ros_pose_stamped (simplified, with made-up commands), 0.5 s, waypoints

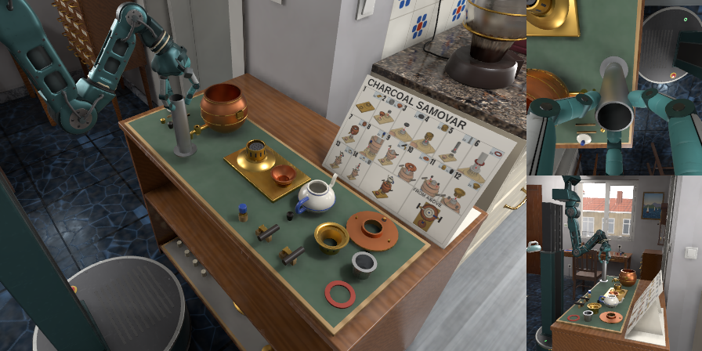R 392 -20 224, 0 0 -100, -86 51 0, 37, tips 0 -26 152, 23 13 152, -23 14 152. Base. Camera -19 -886 778, 48 57 -67, 77 -64 0
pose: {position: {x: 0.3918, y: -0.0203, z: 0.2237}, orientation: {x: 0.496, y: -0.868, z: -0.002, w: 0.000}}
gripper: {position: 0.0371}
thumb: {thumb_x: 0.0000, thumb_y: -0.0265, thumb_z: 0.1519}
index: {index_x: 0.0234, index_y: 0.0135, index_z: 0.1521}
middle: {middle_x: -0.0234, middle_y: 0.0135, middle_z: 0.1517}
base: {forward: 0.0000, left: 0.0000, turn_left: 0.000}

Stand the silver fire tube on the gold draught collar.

pose: {position: {x: 0.4921, y: -0.1178, z: 0.2720}, orientation: {x: 0.235, y: -0.972, z: -0.005, w: 0.002}}
gripper: {position: 0.0222}
thumb: {thumb_x: 0.0000, thumb_y: -0.0051, thumb_z: 0.1420}
index: {index_x: -0.0034, index_y: -0.0018, index_z: 0.1369}
middle: {middle_x: 0.0026, middle_y: -0.0015, middle_z: 0.1377}
